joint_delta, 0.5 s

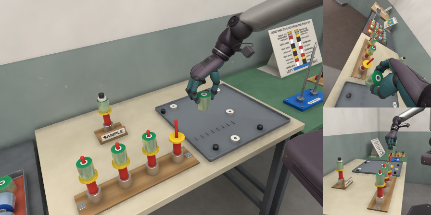R joints -31 10 10 109 40 43 -76, 325 347 232, 0 0 -100, -2 100 0, 36, tips 15 21 124, 24 73 125, 6 72 125, -10 42 56, -22 42 51. Torso joints 630. Base. Camera -308 597 628, 83 -14 -53, -21 -97 -7

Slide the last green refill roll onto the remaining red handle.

R358565496376413477681485t502524493i499487497m500486496r500500500l501499501
